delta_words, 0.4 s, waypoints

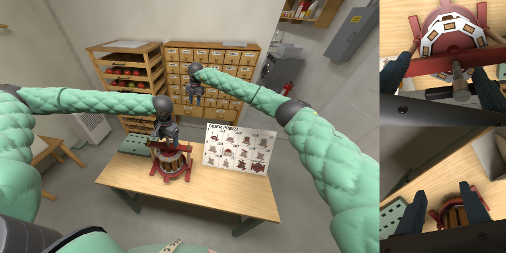R 32 449 726, 0 100 0, 85 0 -53, 45. L -107 485 423, 1 100 0, -84 0 54, 84. Camera 802, 0 67 74, 100 0 0

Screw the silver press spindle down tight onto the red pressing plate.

R down 1 away 1 L right 14 down 1 away 50 ccw 14 open 1
